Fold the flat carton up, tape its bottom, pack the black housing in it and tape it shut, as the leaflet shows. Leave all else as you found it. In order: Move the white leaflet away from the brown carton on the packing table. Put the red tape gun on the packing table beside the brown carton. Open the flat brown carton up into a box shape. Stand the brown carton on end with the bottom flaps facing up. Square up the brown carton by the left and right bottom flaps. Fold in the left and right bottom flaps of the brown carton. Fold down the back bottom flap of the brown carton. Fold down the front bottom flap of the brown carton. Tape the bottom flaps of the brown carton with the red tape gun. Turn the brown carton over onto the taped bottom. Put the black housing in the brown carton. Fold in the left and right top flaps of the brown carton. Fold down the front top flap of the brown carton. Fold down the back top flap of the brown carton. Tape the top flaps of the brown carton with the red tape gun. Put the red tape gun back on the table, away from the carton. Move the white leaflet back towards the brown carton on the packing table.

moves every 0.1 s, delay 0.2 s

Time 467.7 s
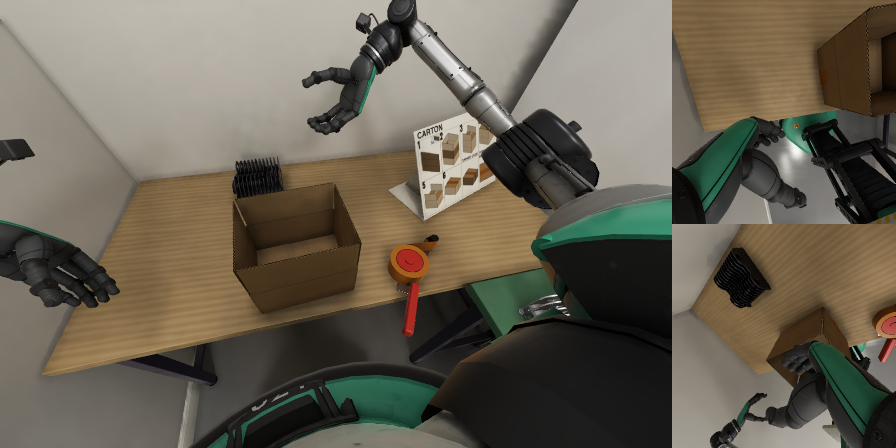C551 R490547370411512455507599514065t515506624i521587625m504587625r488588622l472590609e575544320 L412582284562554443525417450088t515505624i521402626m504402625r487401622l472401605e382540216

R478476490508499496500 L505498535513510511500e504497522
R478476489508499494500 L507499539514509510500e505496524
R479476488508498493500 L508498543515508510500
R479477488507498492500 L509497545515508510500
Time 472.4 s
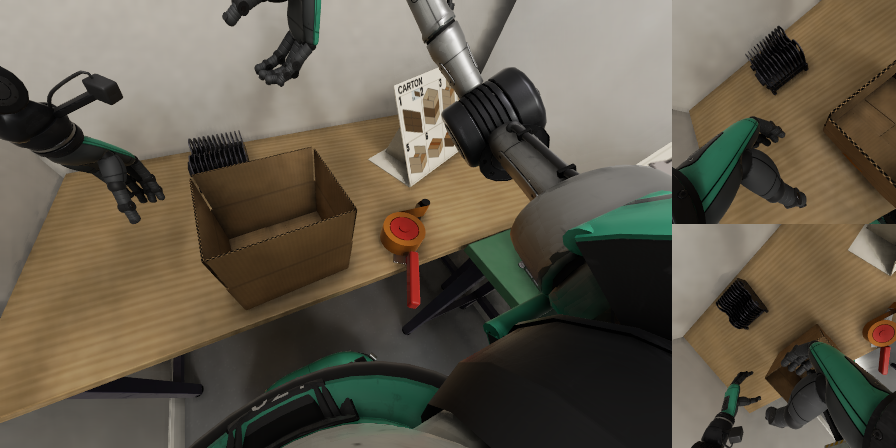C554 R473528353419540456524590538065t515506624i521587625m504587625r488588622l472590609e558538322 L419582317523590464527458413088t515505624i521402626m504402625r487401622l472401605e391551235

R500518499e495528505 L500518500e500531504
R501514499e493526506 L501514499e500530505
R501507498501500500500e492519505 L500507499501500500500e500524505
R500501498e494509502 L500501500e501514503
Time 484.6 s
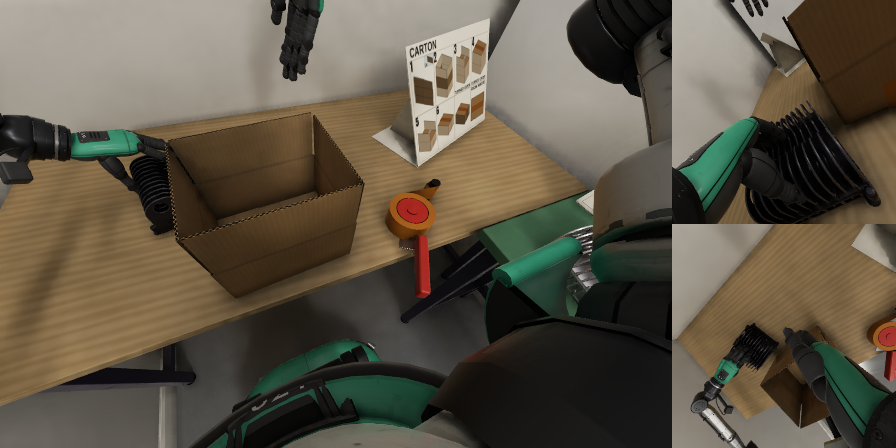C557 R475524349419540457524589538027t556604575i527643596m504648608r483640603l460621588e576508315 L411595340519597515424524440082t516502625i521408626m504402626r487401622l472402605e398558240

Lt495524491i501487497
Li501486496
Rm500499500 Li500485496
Rm500503496r500499500 Lt495519493i500484496
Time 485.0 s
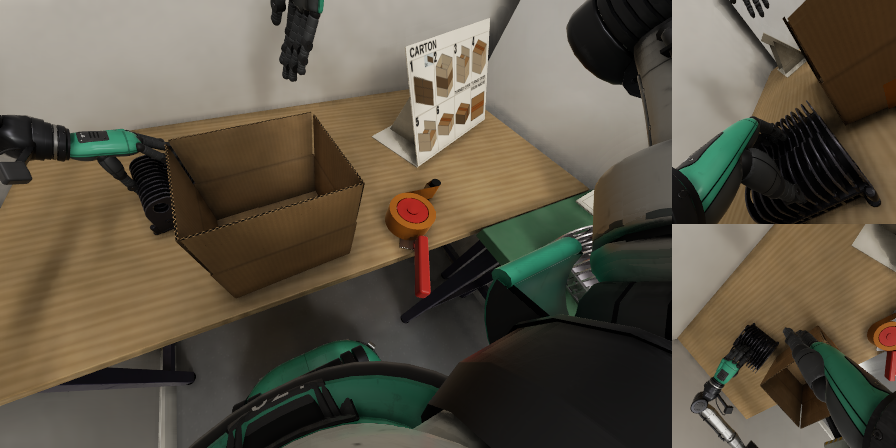C557 R475524348419540457523589538028t556604575i527643596m504650606r483642601l460621588e576508315 L410595339519597515424524440086t516505625i521407627m504402626r487401622l472401605e398558240

Rr499503496 Lt500493502i500489496
R501500501 Lt503483506i500495498
Lt503484505i500503501
Li500505502
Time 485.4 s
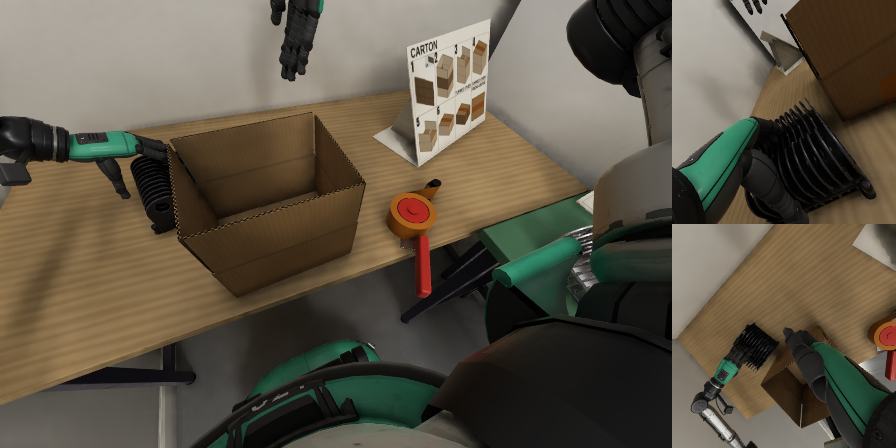C557 R475524348419540457523589538028t556604575i527643596m504650607r483641602l460621588e577508315 L410596339518597514424523440096t513514622i521393623m504402626r487401622l472401605e398558240

Rr500503496 Li501506502
Lt500495501i501506501
Lt500495501i501505501
Lt500494502
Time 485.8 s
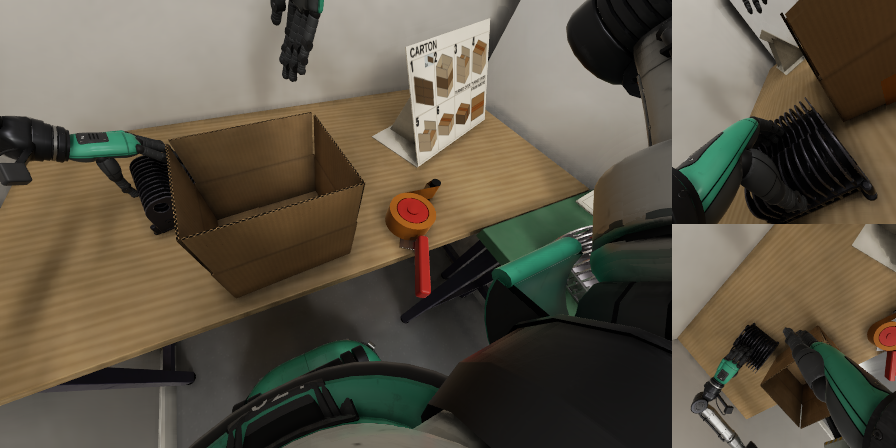C557 R475524349419540457523589538028t556604575i527643596m504650606r483642601l460621588e577508315 L410596339517597514424522440091t515508624i521401625m504402626r487401622l472401605e398558240

hold
Lt500494501
Lt499493501
hold
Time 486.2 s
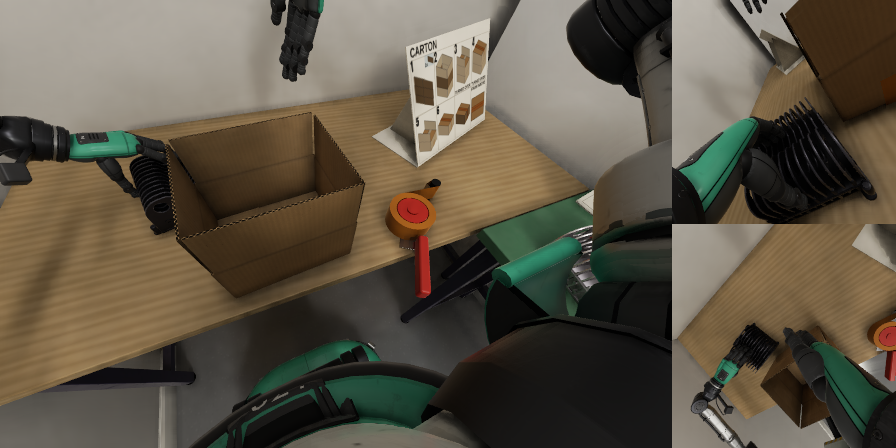C557 R475524349419540457523589538028t556604575i527643596m504650606r483642601l460621588e577508315 L410596339517598514424522439089t516506624i521402625m504402626r487401622l472401605e398558240

hold
Lt498493501
hold
hold
Lt497493501
hold
hold
Lt497492501
hold
hold
Li500500501
Lt496492501
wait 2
Li500499499
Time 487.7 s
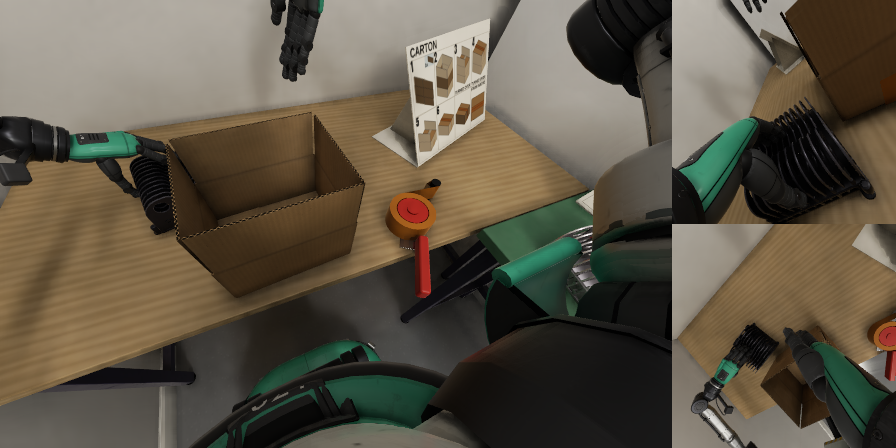C557 R475524349419540457523589538028t556604575i527643596m504650606r483642601l460621588e577508315 L410596339517598514424522439088t516505624i521402626m504402626r487401622l472401605e398558240

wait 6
Lt496491501
hold
hold
hold
Li501501500
hold
hold
Lt495491501
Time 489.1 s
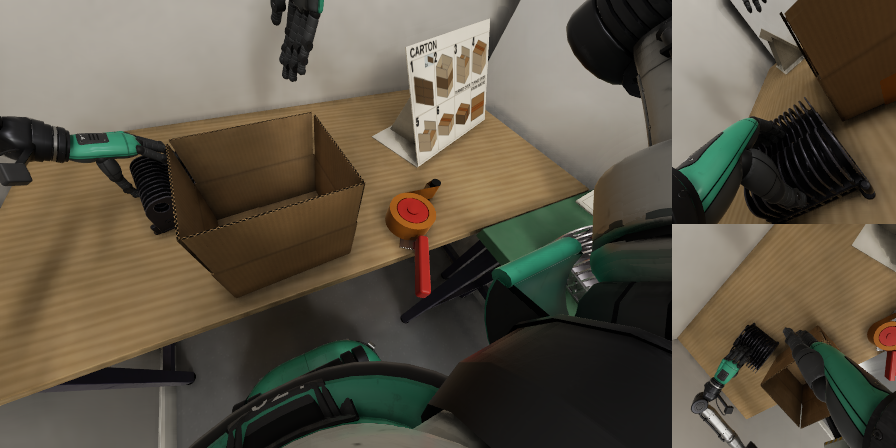C557 R475524349419540457523589538028t556604575i527643596m504650606r483642601l460621588e577508315 L410596339517598514424522439088t515505624i521402625m504402626r487401622l472401605e398558239

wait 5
L501491501
L501479501t496493501i501499500m500499500r500499500l500499500
L500463501498496497500t496499501i501494500m500494500r500494500l500495498
L498454501494490494500t497502500i500494500
L497461500492486492500t502507499
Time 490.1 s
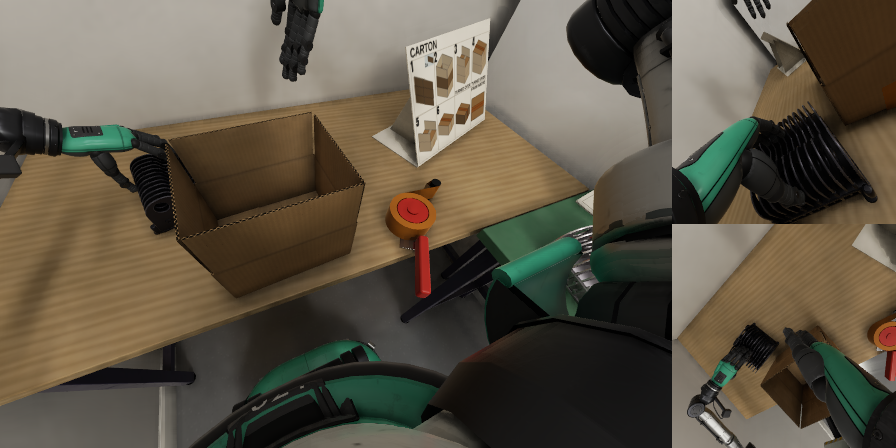C557 R475524349419540457523589538028t556604575i527643596m504650606r483642601l460621588e576508315 L410586339519597513427523436090t511502625i522397625m504398626r487397622l472399604e397556239

L498475499491485492500t504507499i499500500
L499487499491485491500
L498493499491485491500t502503499
L498496499491485491500
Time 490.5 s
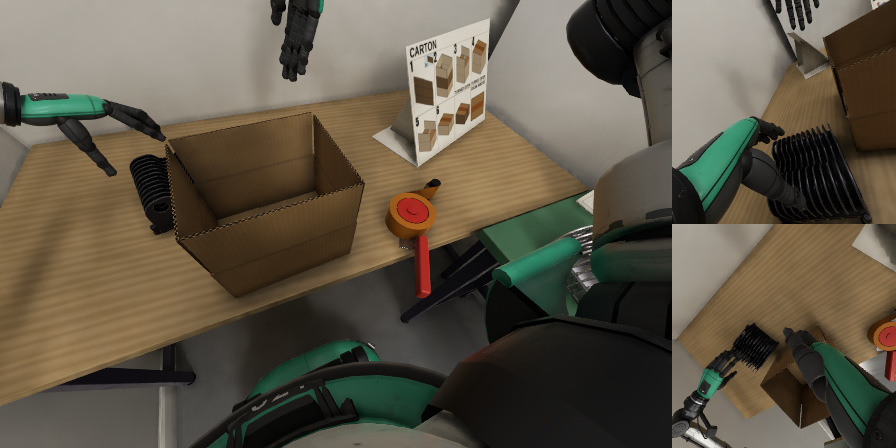C557 R475524349419540457523589538028t556604575i527643596m504650606r483642601l460621588e576508315 L409576339528596506443522421096t514509624i521397625m504396626r487396622l472397603e395552239

L499496499492485492500e494497493
L499496499492485492500
L498496499491485491500
L499496499491485491500
